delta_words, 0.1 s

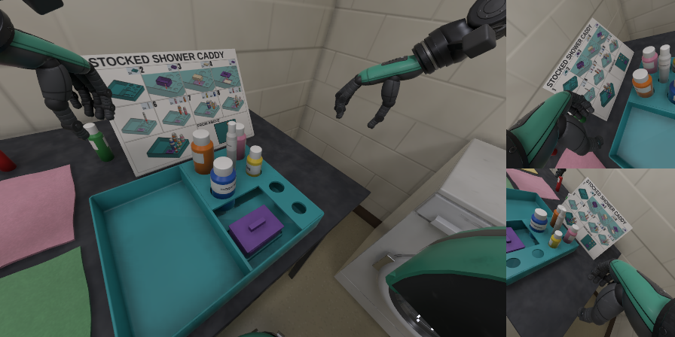R 261 182 397, 0 100 0, -85 0 53, 57, tips 15 11 124, 21 82 126, 4 83 125, -13 83 121, -28 85 109. L -254 178 281, 1 100 0, 1 0 -100, 48, tips 15 -15 125, 21 -78 126, 4 -79 126, -12 -79 122, -27 -80 109. Base. Head -26 32. Camera 398, 7 68 73, 100 -10 0

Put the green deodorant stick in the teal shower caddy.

R right 0 open 1t500499500m500501500r500500500l501500500 L left 46 down 10 away 14 ccw 7 tipleft 1 open 1t500500500i500499500r500500500l500500500 B500500500 E500500
